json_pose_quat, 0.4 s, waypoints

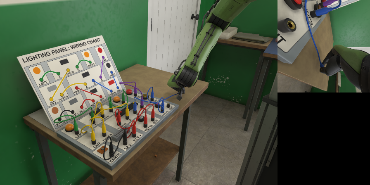R -15 -479 850, -70 -10 -71, 13 -99 1, 0, tips 15 37 124, 16 60 127, 7 45 63, -10 44 55. Camera 691 160 1332, -51 -72 -47, -82 58 1
{"arm": {"position": [-0.015, -0.479, 0.850], "rotation": [0.029, 0.922, 0.061, -0.381], "gripper": 0.000, "thumb": [0.015, 0.037, 0.124], "index": [0.016, 0.060, 0.127], "middle": [0.007, 0.045, 0.063], "ring": [-0.010, 0.044, 0.055]}}

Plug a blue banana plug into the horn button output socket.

{"arm": {"position": [-0.015, -0.479, 0.851], "rotation": [0.029, 0.920, 0.062, -0.385], "thumb": [0.017, 0.052, 0.119], "index": [0.018, 0.043, 0.120]}}
